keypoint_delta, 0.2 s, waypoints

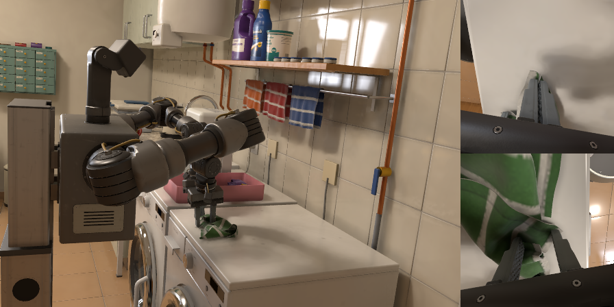R -43 507 1452, 4 98 18, -93 11 -36, 40. L -63 506 1542, 14 96 -22, 93 -5 37, 2. Base. Camera 1375, 2 18 98, 100 -8 0

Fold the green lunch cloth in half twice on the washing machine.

R500502500487502495506498502 L500500500504500502495501499 B500500500
